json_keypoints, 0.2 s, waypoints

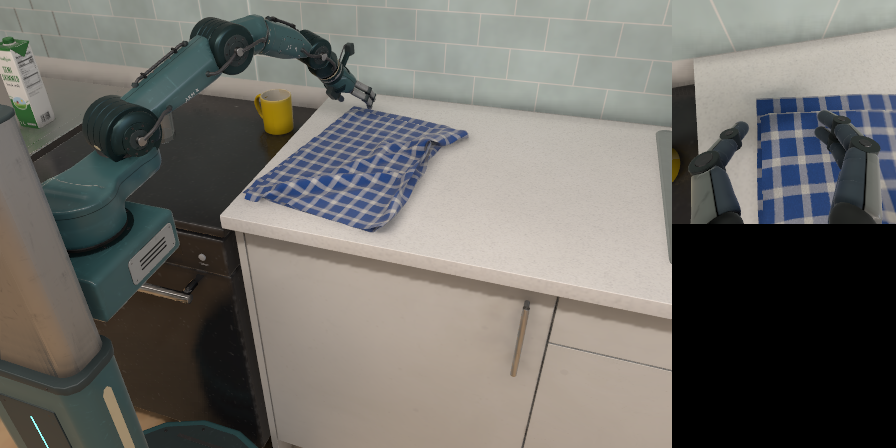R 756 -209 106, 64 -19 -75, -20 -98 9, 69, tips 0 -44 123, 10 40 123, -10 39 123. Camera -503 -665 699, 75 31 -58, 36 -93 -4
{"arm": {"points": [679.4, -185.4, 195.1, 764.6, -165.3, 101.7, 747.0, -252.3, 109.4], "thumb": [0.0, -44.1, 122.7], "index": [9.7, 40.2, 123.4], "middle": [-9.7, 38.7, 123.4]}}

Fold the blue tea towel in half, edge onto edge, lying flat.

{"arm": {"points": [686.4, -168.0, 197.3, 769.8, -150.6, 102.6, 752.6, -233.8, 110.8], "thumb": [0.0, -45.1, 122.7], "index": [9.7, 37.1, 123.4], "middle": [-9.7, 35.7, 123.4]}}
